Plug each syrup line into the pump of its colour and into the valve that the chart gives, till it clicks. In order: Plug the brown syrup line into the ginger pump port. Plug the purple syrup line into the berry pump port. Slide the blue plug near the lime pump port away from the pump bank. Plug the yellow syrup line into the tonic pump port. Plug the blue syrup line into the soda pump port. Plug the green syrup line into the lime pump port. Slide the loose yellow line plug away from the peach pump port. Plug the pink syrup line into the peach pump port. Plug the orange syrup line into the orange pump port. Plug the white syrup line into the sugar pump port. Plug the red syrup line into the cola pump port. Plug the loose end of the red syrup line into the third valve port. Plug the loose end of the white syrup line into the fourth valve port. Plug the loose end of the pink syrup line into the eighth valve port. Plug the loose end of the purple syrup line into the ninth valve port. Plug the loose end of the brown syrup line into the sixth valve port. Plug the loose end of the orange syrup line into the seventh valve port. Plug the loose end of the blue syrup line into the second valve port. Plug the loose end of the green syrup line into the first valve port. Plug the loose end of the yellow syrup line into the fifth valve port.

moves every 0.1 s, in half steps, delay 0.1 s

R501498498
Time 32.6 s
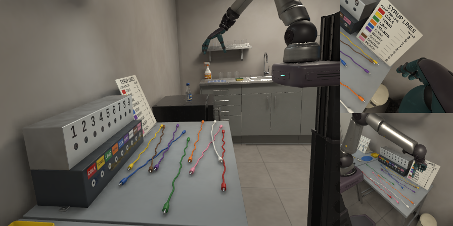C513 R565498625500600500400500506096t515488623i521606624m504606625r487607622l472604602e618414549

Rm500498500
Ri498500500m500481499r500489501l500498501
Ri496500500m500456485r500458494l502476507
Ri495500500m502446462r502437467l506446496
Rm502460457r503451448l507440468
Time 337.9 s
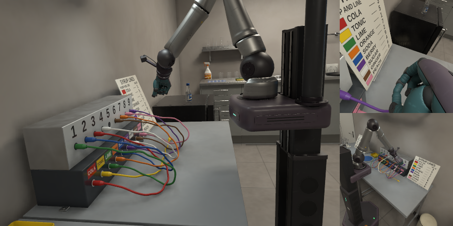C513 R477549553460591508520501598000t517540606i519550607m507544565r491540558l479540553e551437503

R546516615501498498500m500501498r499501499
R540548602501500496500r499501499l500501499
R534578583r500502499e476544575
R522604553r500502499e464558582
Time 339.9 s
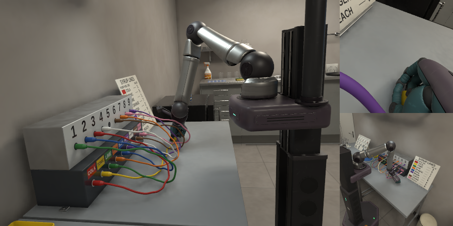C513 R496608560469594510531500595000t517541606i519550607m507545563r490543556l478542551e531478540

R567498465495526489500
R563498460495528489500
R560496461495526489500
R552490462495524489500
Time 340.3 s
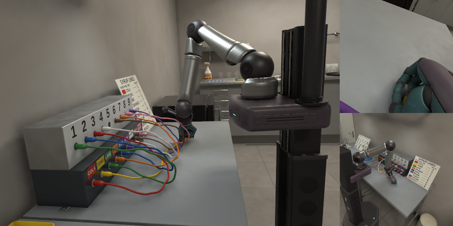C513 R508608554477597512547500588000t517541606i519550607m507545563r490543556l478542551e532476540

R540478469496522492500i504485488
R524464478498526496500t502511494i502492493m500500502r500499502l500499501
R512454489498530499500t500497498i499506498m499500504r500498506l501499503
R509456494500536500500t500488500i498516500m499499509r500499506l501497506e518470491
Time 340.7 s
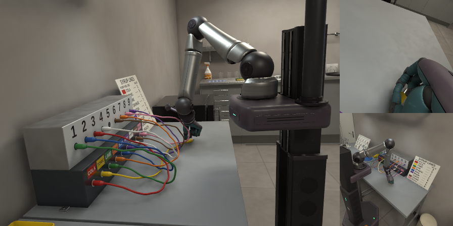C513 R515604549483598513560500580000t517541606i519551607m507545564r490542557l478541552e532473538

R508464496500542500500t500486502i498516501r500499507l501498507
R508474496502544501500t500489502r500499505
R508478496502544501500m500500502
R508480496502544501500m500500502
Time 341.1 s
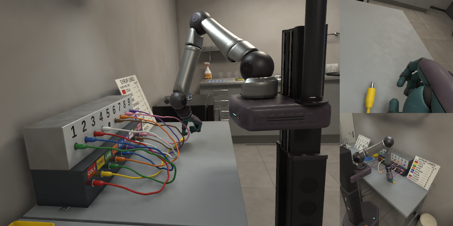C513 R516597548486597518579500562013t517527607i517567607m506544572r490540565l479539559e535468536

R508480496502546501500r500500501
R507484497502546501500
R504486498502544501500
R504492498500544500500
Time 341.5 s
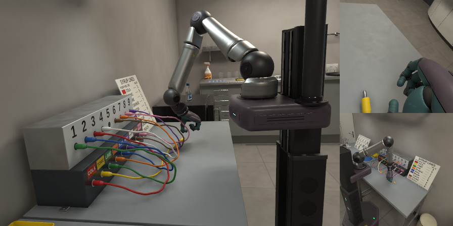C513 R518594548491597522593500537014t518527607i517568607m506543574r490540566l479539559e536467536

R504494498501544498500
R502498497503546499500
R499500497502544501500
R499502497502544501500
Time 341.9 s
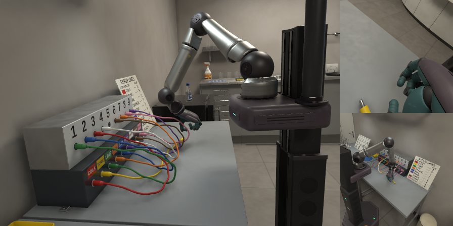C513 R518593548498597525600499509014t518527607i517568607m506543574r490540566l479539559e536469537

R498504499502544501500e505524518
R498508499501546498500
R498510499501546498500
R498510499503544499500
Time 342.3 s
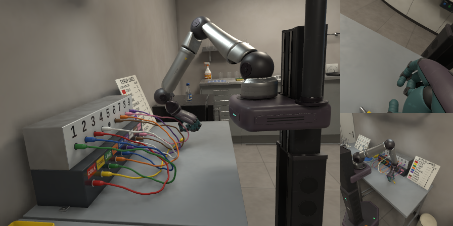C513 R518594547506597525598499481014t518527607i517568607m506543574r490540566l479539559e536473540

R498512499502544501500
R496514499502544501500
R496518499502542501500
R498512499500528500500l500500501
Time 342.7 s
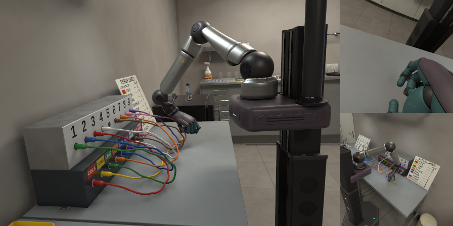C513 R517597547512596524589500454014t518527607i517568607m506543574r490540566l479539559e537477543

R501506498500514500500
hold
hold
hold
hold
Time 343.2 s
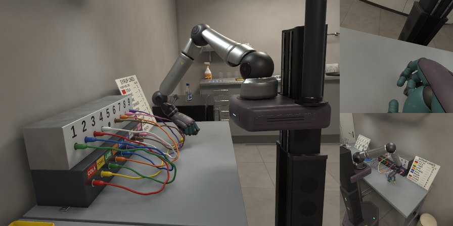C513 R517598547515596523584500446015t517526607i517568607m506543574r490540566l479539560e537480545

Rl500500499
R501498496
hold
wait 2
R501514498500504500500
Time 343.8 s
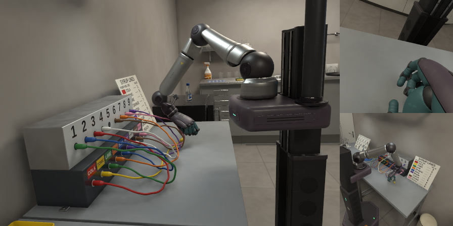C513 R517598547515596523584500446015t517526607i517568607m506543574r490540566l479539560e537480545

R501526498501510498500
R501524498
hold
hold
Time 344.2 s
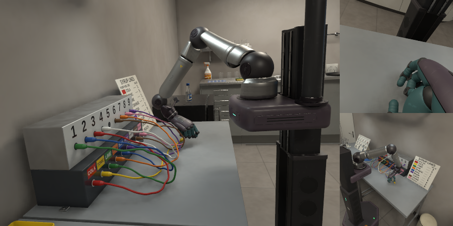C513 R517602547516596522582499443015t517526607i517568607m506543574r490540566l479539559e535483546

hold
R479490513501496503500
R456484526501490503500
R444492533500486500500
R448506528500488500500
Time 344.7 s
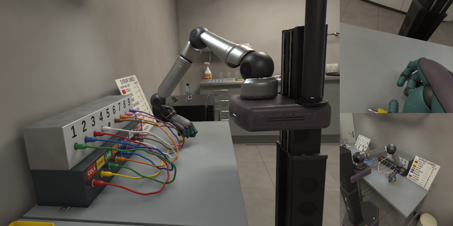C513 R513601549515596523583500445015t517526607i517568607m506543574r490540566l479539559e534483545

R466510518500492500500
R484506509
hold
hold
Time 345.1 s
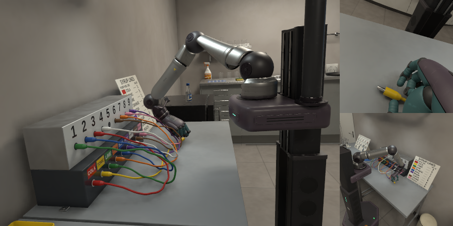C513 R506602553514596523586500450015t517526607i517568607m506543574r490540566l479539559e530488544

Rr500500499
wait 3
Rr499500500
R504504498
R509514494
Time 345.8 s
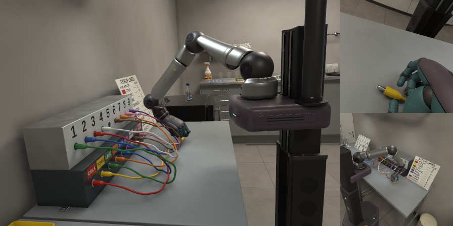C513 R506602553514596524586500450015t517526607i517568607m506543574r490540566l479539559e530488544

R512524493
R511528495
R507524497
Rr501499500
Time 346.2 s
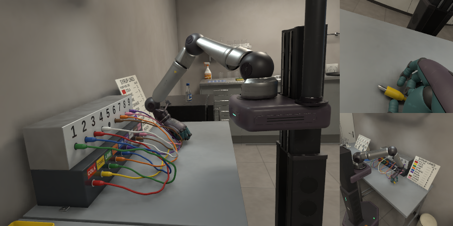C513 R507606553514596523586500450015t517526607i517568607m506543574r489540566l479539559e530490545

hold
hold
Rt500505499i500495500r500501500
hold
